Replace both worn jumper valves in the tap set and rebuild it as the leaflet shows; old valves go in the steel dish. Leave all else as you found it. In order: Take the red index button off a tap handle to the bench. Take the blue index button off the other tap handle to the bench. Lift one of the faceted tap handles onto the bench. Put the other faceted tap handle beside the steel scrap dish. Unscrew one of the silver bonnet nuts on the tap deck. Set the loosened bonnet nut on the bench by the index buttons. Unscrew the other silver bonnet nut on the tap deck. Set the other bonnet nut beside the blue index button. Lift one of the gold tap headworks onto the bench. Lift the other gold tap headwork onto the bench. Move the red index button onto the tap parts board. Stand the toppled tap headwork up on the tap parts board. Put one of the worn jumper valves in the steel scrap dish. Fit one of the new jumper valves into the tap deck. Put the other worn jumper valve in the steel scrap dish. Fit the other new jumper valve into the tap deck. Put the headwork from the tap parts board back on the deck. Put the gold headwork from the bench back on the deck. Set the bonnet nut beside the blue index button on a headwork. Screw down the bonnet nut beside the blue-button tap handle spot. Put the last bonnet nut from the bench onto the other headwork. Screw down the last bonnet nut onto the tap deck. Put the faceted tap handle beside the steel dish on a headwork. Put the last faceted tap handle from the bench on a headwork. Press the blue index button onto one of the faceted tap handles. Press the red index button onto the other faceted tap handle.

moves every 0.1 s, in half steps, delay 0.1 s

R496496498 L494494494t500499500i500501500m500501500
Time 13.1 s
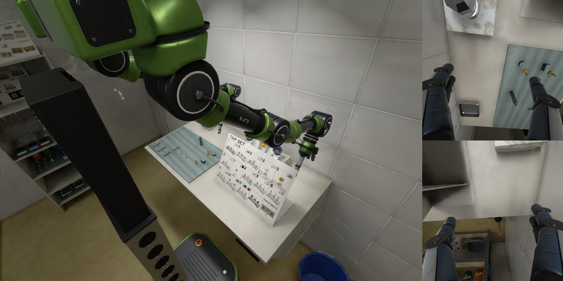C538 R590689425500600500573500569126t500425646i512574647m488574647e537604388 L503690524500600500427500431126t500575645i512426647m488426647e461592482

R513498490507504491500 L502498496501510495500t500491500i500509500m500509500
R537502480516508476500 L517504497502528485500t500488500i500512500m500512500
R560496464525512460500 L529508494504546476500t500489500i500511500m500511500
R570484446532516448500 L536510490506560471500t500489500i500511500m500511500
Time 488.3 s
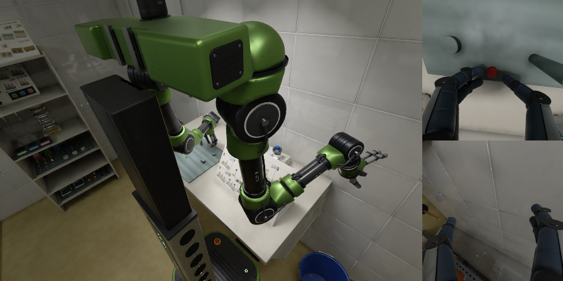C538 R635663387582550527543414529126t500425646i512574647m488574647e522652350 L472726529504600496433505574032t500525645i512476647m488476646e445651441

L499522498
L499512498
hold
hold
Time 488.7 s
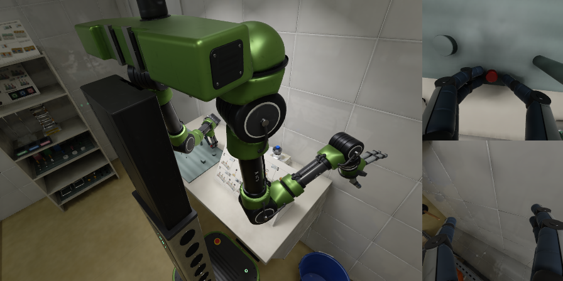C538 R635663387582550527543414529126t500425646i512574647m488574647e522652350 L472730529504600496433505574032t500525645i512476647m488476646e446651442

Lt500501501
hold
Lt500497501i500505500m500504501
Lt500496500m500504500
Lt500495500i500505500m500505500
Lt500494500i500506500m500506500
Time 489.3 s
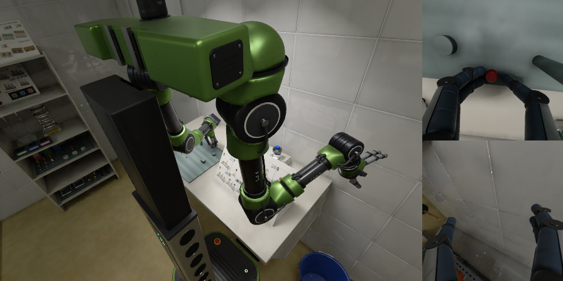C538 R635663387582550527543414529126t500425646i512574647m488574647e522652350 L472730529503600496433505574027t500523646i512479647m488479647e446651442

Lt500495500i500505500m500505500
Lt500495500i500505500m500505500
Lt500495500i500506500m500505500
Lt500495500i500506500m500505500
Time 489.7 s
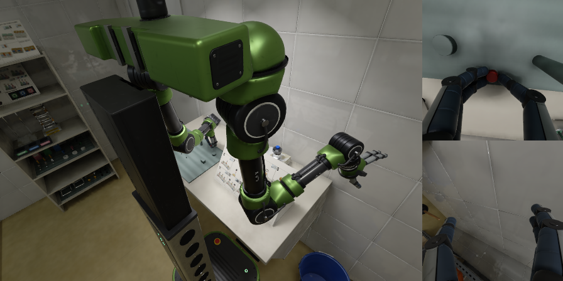C538 R635663387582550527543414529126t500425646i512574647m488574647e522652350 L472730529503600496433505574016t500518646i512485647m488484647e446651442

Lt500500499i500501500m500505500
Lt500495498i500504498m500503499
Lt500490496i500508496m500506497
Lt500484494i500512495m500510495
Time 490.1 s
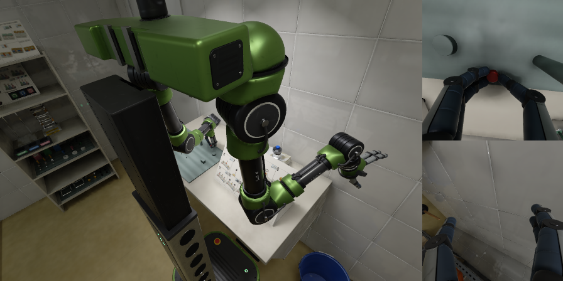C538 R635663387582550527543414529126t500425646i512574647m488574647e522652350 L472730529503600496433505574014t500518645i512486647m488487647e446651442

L499498498t500484493
L501482497t500485494
L507462496i500512495
L528434492500506500500m500510496
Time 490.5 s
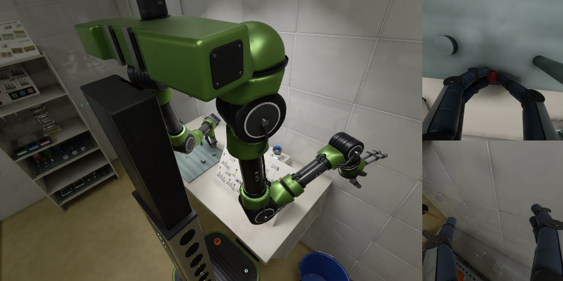C538 R635663387582550527543414529126t500425646i512574647m488574647e522652350 L472729529504600496433505574011t500515645i512487647m488487646e446651442

L553416487500512500500
L579406481500518500500
L595406476500520500500
L606410474498522501500
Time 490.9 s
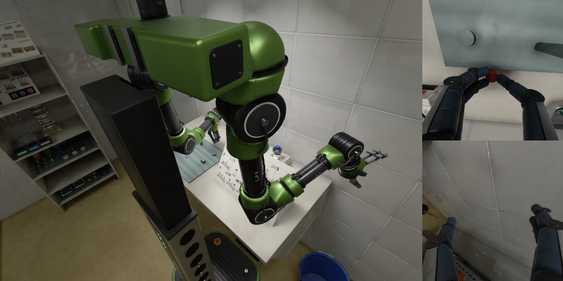C538 R635662387582550527543414529126t500425646i512574647m488574647e522652350 L480717527503600496438505578011t500515645i512487647m488487646e446651441

L612416473497522499500
L615422471497524499500
L620426470499524498500
L621432469499524498500
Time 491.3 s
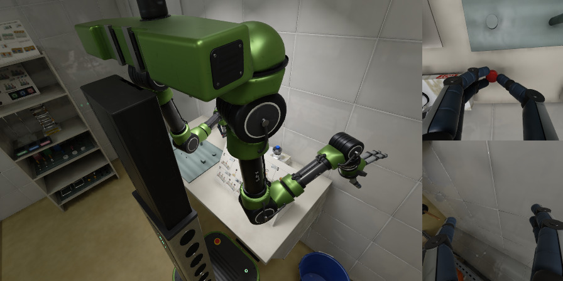C538 R635663387582550527543414529126t500425646i512574647m488574647e522652350 L498704523502600495448505585011t500515645i512487647m488487646e450651443

L624434470499522498500
L626442469499522498500
L628448468500520500500
L628462468500520500500
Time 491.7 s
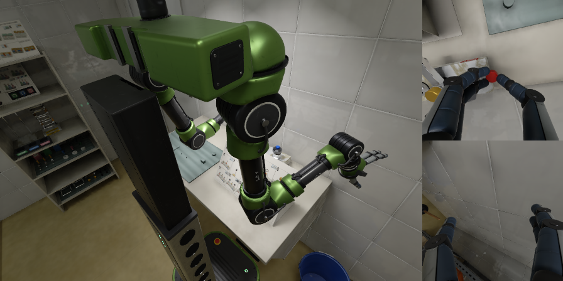C538 R635663387582550527543414529126t500425646i512574647m488574647e522652350 L517694518502600495459505591011t500515645i512487647m488487646e459648447

L619480469500518500500
L592504475499514498500
L560520483
L530522491
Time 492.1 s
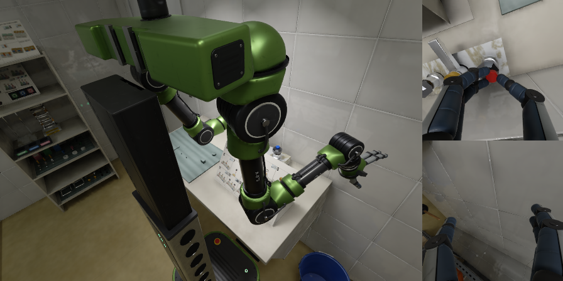C538 R635663387582550527543414529126t500425646i512574647m488574647e522652350 L535692514501600495467505594011t500515645i512487647m488487646e469645450

hold
hold
hold
L499500498
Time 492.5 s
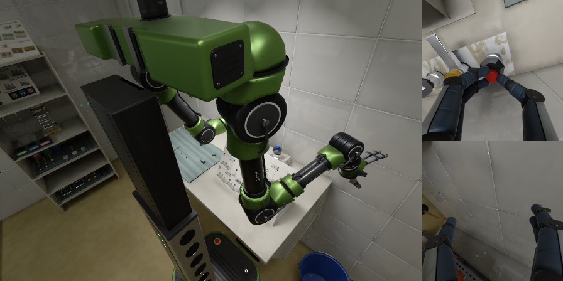C538 R635663387582550527543414529126t500425646i512574647m488574647e521652350 L537694514502600495468506595011t500515645i512487647m488487646e471644450

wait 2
L496502498
L495504496
L495508496
L497512495
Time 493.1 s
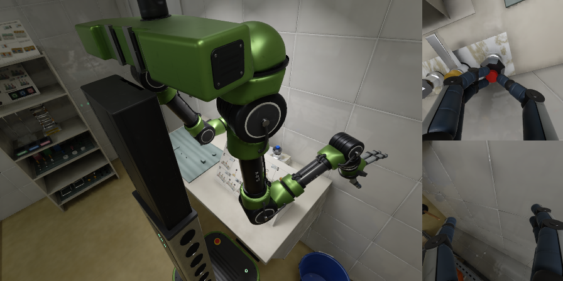C538 R635663387582550527543414529126t500425646i512574647m488574647e522652350 L537695513502600495468506595011t500515645i512487647m488487646e471644450

L498518497
L499518498
L497514499
L497508499
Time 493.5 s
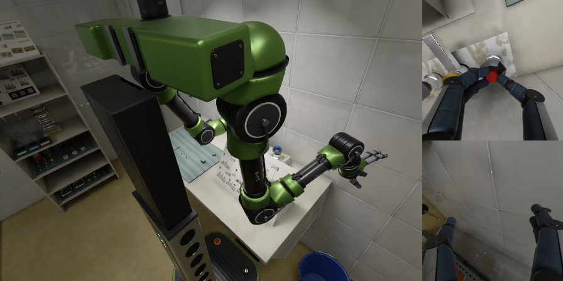C538 R635663387582550527543414529126t500425646i512574647m488574647e522652350 L537697513502600495468506595011t500515645i512487647m488487646e471644450

hold
hold
L497500499t500487495i500513495
L497494499
L497492499
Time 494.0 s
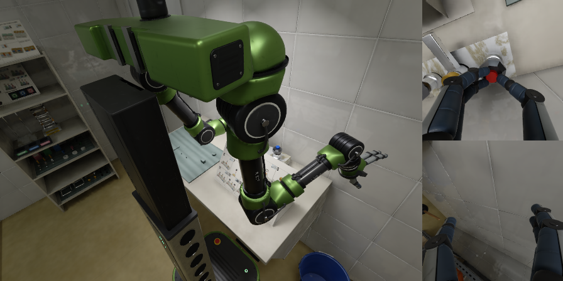C538 R635663387582550527543414529126t500425646i512574647m488574647e522652350 L537697513502600495468505595011t500515645i512487646m488487646e471644450

hold
hold
hold
L497496499t500490497i500510496m500508497
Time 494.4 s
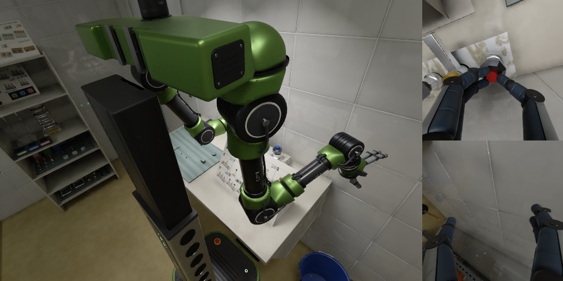C538 R635663387582550527543414529126t500425646i512574647m488574647e522652350 L537697513502600494468506595011t500516645i512487647m488487646e471644450

Lt500497499i500503499m500503499
Lt500501500i500499500m500499500
L497492499t500502500i500498500m500498500
L491478501t500503500i500497500m500497500
L481458504500498500500t500504500i500496500m500496500
L458432509503492501500t500511500i500487500m500487500
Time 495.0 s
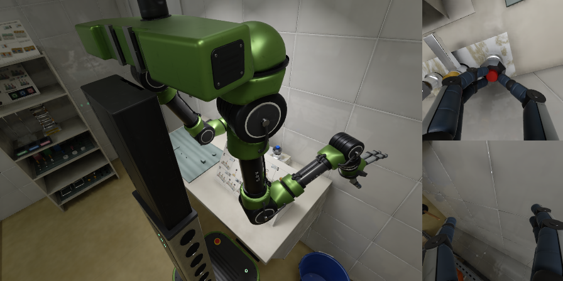C538 R635663387582550527543414529126t500425646i512574647m488574647e521652350 L537696513502600495468506595016t500518645i512484647m488485647e471644450

L433412517503486501500t500509500
L411402523504482502500t500507500i500491500m500491500
L397398527504478502500
L389400529505476504500
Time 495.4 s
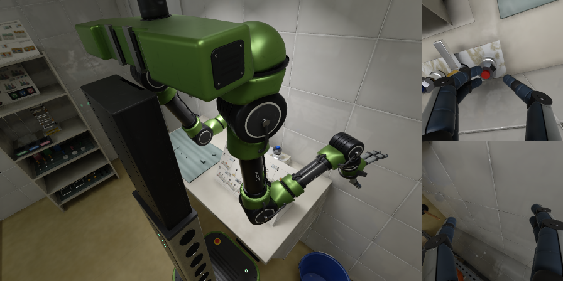C538 R635663387582550527543414529126t500425646i512574647m488574647e521652350 L529684515502600496463504593037t500528645i512473647m488473647e467645449

L387404530505474504500
L392412530505476504500
L403426525504478502500
L431448518502484503500
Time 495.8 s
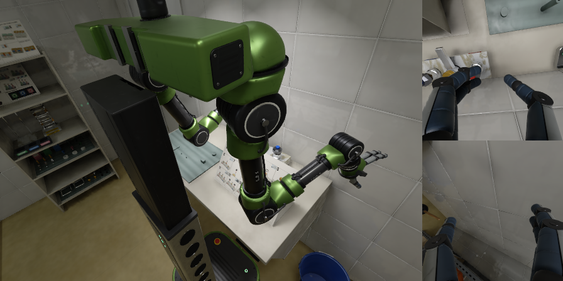C538 R635663387582550527543414529126t500425646i512574647m488574647e522652350 L512669520501600499451501587039t500529645i512472647m488472647e463647450

hold
hold
hold
hold
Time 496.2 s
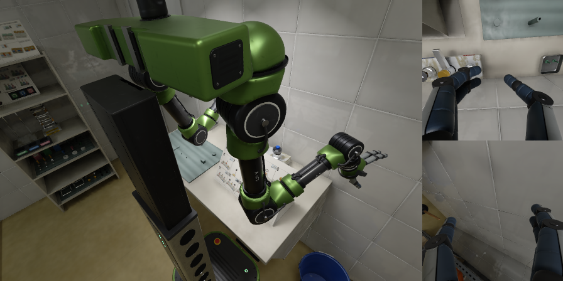C538 R635663387582550527543414529126t500425646i512574647m488574647e522652350 L504663522500600500445500584039t500529645i512472647m488472647e461647452

hold
hold
hold
hold
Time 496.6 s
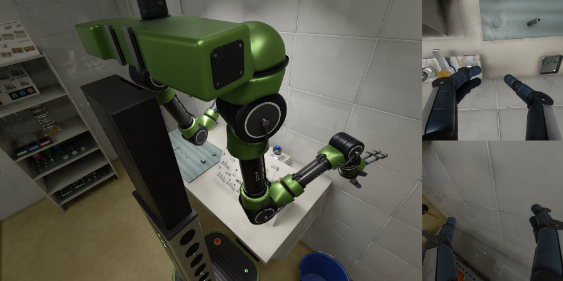C538 R635663387582550527543414529126t500425646i512574647m488574647e522652350 L504663522500600500445500584039t500529645i512472647m488472647e461647452

hold
hold
hold
hold
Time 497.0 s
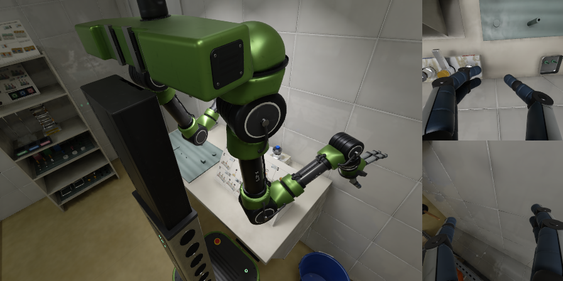C538 R635663387582550527543414529126t500425646i512574647m488574647e522652350 L504663523499600500445500584039t500529645i512472647m488472647e461647452

done
